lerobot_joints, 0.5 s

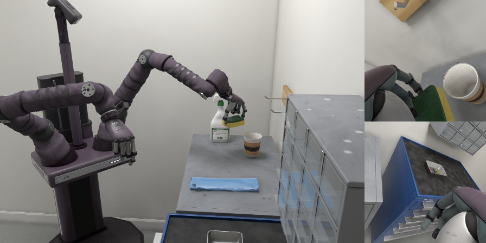R joints 29 45 76 85 97 -71 -135, 631 -61 199, 0 0 -100, 100 9 0, 20, tips 15 16 140, 15 68 140, 7 35 80, -9 32 70, -22 31 63. L joints -4 24 -24 85 -54 65 81, 566 561 184, -17 5 -98, -18 -98 -2, 46, tips 15 -1 139, 15 -88 141, 7 -35 74, -9 -33 65, -22 -32 58. Torso joints 505. Camera 1589 -551 726, -74 58 -34, 62 78 -2
{"right_j1.pos": 28.5, "right_j2.pos": 45.1, "right_j3.pos": 76.0, "right_j4.pos": 84.6, "right_j5.pos": 97.3, "right_j6.pos": -71.2, "right_j7.pos": -135.3, "right_grip.pos": 18, "right_thumb_x.pos": 15.2, "right_thumb_y.pos": 16.2, "right_thumb_z.pos": 139.7, "right_index_x.pos": 14.8, "right_index_y.pos": 67.6, "right_index_z.pos": 140.4, "right_middle_x.pos": 6.6, "right_middle_y.pos": 34.8, "right_middle_z.pos": 79.5, "right_ring_x.pos": -9.1, "right_ring_y.pos": 32.0, "right_ring_z.pos": 70.0, "right_little_x.pos": -22.1, "right_little_y.pos": 31.5, "right_little_z.pos": 62.6, "left_j1.pos": -3.6, "left_j2.pos": 23.5, "left_j3.pos": -23.7, "left_j4.pos": 85.3, "left_j5.pos": -53.9, "left_j6.pos": 65.0, "left_j7.pos": 80.7, "left_grip.pos": 40, "left_thumb_x.pos": 15.4, "left_thumb_y.pos": -0.5, "left_thumb_z.pos": 139.2, "left_index_x.pos": 15.0, "left_index_y.pos": -87.9, "left_index_z.pos": 140.6, "left_middle_x.pos": 7.0, "left_middle_y.pos": -35.4, "left_middle_z.pos": 73.8, "left_ring_x.pos": -8.7, "left_ring_y.pos": -33.0, "left_ring_z.pos": 64.7, "left_little_x.pos": -22.3, "left_little_y.pos": -32.3, "left_little_z.pos": 58.1, "t1.pos": 504.9}

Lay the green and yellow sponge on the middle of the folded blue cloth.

{"right_j1.pos": 28.6, "right_j2.pos": 45.1, "right_j3.pos": 76.1, "right_j4.pos": 84.6, "right_j5.pos": 97.3, "right_j6.pos": -71.2, "right_j7.pos": -135.3, "right_grip.pos": 18, "right_thumb_x.pos": 15.4, "right_thumb_y.pos": 16.2, "right_thumb_z.pos": 139.9, "right_index_x.pos": 14.8, "right_index_y.pos": 67.4, "right_index_z.pos": 140.4, "right_middle_x.pos": 6.5, "right_middle_y.pos": 34.8, "right_middle_z.pos": 79.6, "right_ring_x.pos": -9.1, "right_ring_y.pos": 32.1, "right_ring_z.pos": 69.9, "right_little_x.pos": -22.1, "right_little_y.pos": 31.5, "right_little_z.pos": 62.7, "left_j1.pos": -8.2, "left_j2.pos": 33.3, "left_j3.pos": -18.5, "left_j4.pos": 79.4, "left_j5.pos": -51.8, "left_j6.pos": 66.8, "left_j7.pos": 81.3, "left_grip.pos": 28, "left_thumb_x.pos": 15.4, "left_thumb_y.pos": -4.1, "left_thumb_z.pos": 139.2, "left_index_x.pos": 15.4, "left_index_y.pos": -83.8, "left_index_z.pos": 140.6, "left_middle_x.pos": 7.0, "left_middle_y.pos": -35.3, "left_middle_z.pos": 76.3, "left_ring_x.pos": -8.7, "left_ring_y.pos": -33.0, "left_ring_z.pos": 67.2, "left_little_x.pos": -22.3, "left_little_y.pos": -32.3, "left_little_z.pos": 60.3, "t1.pos": 504.7}
